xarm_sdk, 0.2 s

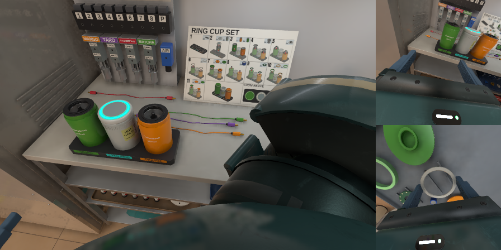R -63 -741 56, 0 0 -100, 24 -97 0, 83. L 433 129 128, 66 -73 -18, -74 -67 0, 105. Base. Head -48 46. Camera 83 -60 483, 47 -52 -72, -74 -67 0
right.set_servo_cartesian([-62.9, -740.6, 55.7, 180.0, 0.1, 14.0])
right.set_gripper_position(639)
left.set_servo_cartesian([433.3, 128.5, 128.2, 179.0, -79.9, -46.9])
left.set_gripper_position(812)
base.move(0.0, 0.0, 0.0)
head.move(-47.7, 45.7)

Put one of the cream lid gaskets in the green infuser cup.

right.set_servo_cartesian([-28.9, -709.6, 67.7, 180.0, 0.2, 14.1])
right.set_gripper_position(564)
left.set_servo_cartesian([433.5, 128.7, 127.9, 178.9, -79.9, -46.8])
base.move(0.0, -0.1, 0.0)
head.move(-47.6, 45.7)
